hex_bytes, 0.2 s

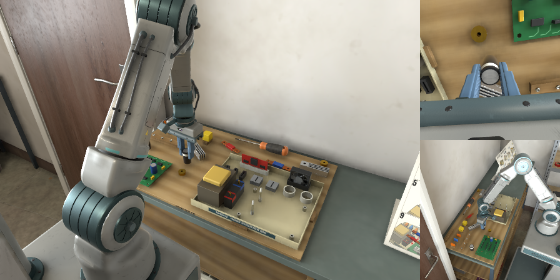R -93 638 835, -1 100 0, -83 0 56, 26. Base. Camera 702, -1 57 82, 100 2 0

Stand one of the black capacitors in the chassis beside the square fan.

8027FE7D4800800800FF4800800800
